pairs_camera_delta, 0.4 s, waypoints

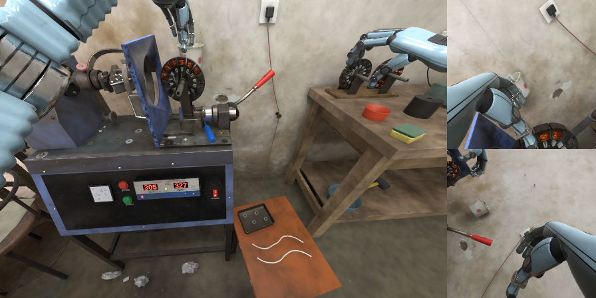R 389 -217 435, -4 23 97, -50 -85 18, 70, tips 16 46 128, 25 132 128, 7 133 127, -11 133 122, -27 136 106. L -115 -327 486, 0 70 71, -2 71 -70, 70, tips 16 -46 128, 25 -132 127, 6 -132 127, -11 -133 122, -28 -136 106. Camera 1227, 0 -76 -65

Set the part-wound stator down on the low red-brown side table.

R: position x=-1 y=+0 z=+0 grip=-1 thumb thumb_x=+0 thumb_y=+0 thumb_z=+0 index index_x=+0 index_y=+0 index_z=+0 middle middle_x=+0 middle_y=+0 middle_z=+0 ring ring_x=+0 ring_y=+0 ring_z=+0 little little_x=+0 little_y=+0 little_z=+0 | L: position x=-19 y=+40 z=+27 grip=-20 thumb thumb_x=+0 thumb_y=-10 thumb_z=+0 index index_x=+0 index_y=+8 index_z=+0 middle middle_x=+0 middle_y=+6 middle_z=+0 ring ring_x=+0 ring_y=+11 ring_z=+0 little little_x=+0 little_y=+12 little_z=+0
